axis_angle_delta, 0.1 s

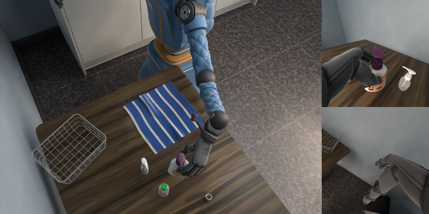R 595 52 1148, 0 0 -100, 100 0 0, 96, tips 17 -13 122, 29 106 123, 6 107 125, -18 107 121. L 516 814 903, 62 -22 -76, -47 -87 -13, 39, tips 16 -20 124, 26 -76 124, 6 -75 125, -15 -70 121. Camera 765 1052 1905, -26 -42 -87, -87 50 2

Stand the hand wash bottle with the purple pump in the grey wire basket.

right position: 0.0 0.0 0.0
left position: 0.1 -0.1 5.0; rotation: 0.37 -0.93 0.00 0.1; gripper: 2.4; thumb: 0.3 -2.6 -0.7; index: -0.1 1.3 -0.2; middle: 0.0 0.9 -0.2; ring: 0.0 0.2 -0.1
